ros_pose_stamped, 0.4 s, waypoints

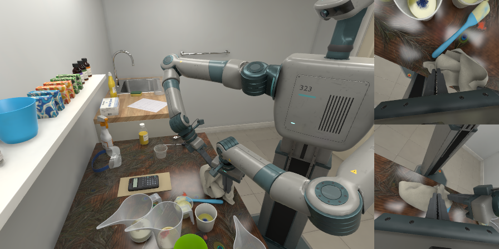R 199 -344 915, -25 54 -81, 55 76 34, 2. L 236 -244 847, -20 0 -98, -10 -99 2, 3. Camera 862 -38 1508, -73 -50 -46, -56 83 0
right_pose: {position: {x: 0.1992, y: -0.3443, z: 0.9146}, orientation: {x: -0.247, y: -0.918, z: -0.239, w: 0.198}}
right_gripper: {position: 0.0023}
left_pose: {position: {x: 0.2364, y: -0.2441, z: 0.8472}, orientation: {x: 0.993, y: -0.050, z: -0.102, w: 0.006}}
left_gripper: {position: 0.0034}

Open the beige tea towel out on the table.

right_pose: {position: {x: 0.1993, y: -0.3443, z: 0.9145}, orientation: {x: -0.247, y: -0.918, z: -0.240, w: 0.198}}
right_gripper: {position: 0.0024}
left_pose: {position: {x: 0.2287, y: -0.2358, z: 0.8186}, orientation: {x: 0.992, y: -0.040, z: -0.119, w: -0.009}}
left_gripper: {position: 0.0303}
